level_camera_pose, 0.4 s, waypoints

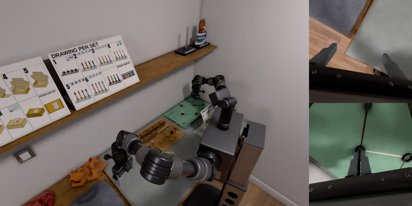R 387 1143 1526, 0 100 0, 36 0 -93, 4. L -197 890 545, 0 100 0, 49 0 87, 110. Base. Camera 1201, -2 59 80, 100 4 0
R597786632500600500536500407004 L451723386500600500549500587110 B500500500

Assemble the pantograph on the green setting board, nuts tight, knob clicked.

R597787632500600500536500407000
